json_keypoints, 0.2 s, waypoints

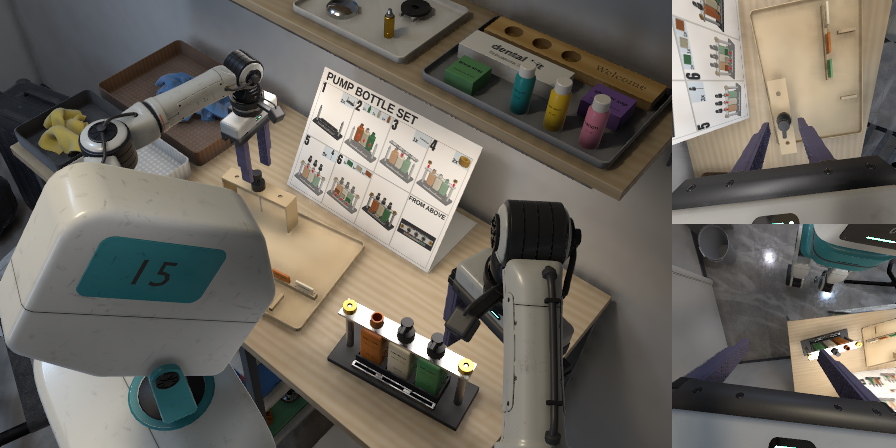R 395 -195 470, 0 0 -100, 0 100 0, 128. L 469 585 154, 0 0 -100, -92 -40 0, 52. Base. Camera 16 -464 1226, 35 57 -74, 84 -54 -1
{"right": {"points": [395.2, -195.1, 589.6, 395.1, -269.0, 469.5, 395.4, -121.0, 469.7]}, "left": {"points": [469.0, 584.9, 274.0, 436.2, 571.0, 153.9, 502.1, 599.6, 154.1]}, "base": [0.0, 0.0, 0.000]}

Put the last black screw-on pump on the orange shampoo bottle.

{"right": {"points": [395.5, -194.6, 589.6, 395.4, -268.5, 469.5, 395.6, -120.5, 469.6]}, "left": {"points": [471.4, 585.9, 242.0, 438.7, 572.3, 121.9, 505.1, 599.7, 122.2]}}
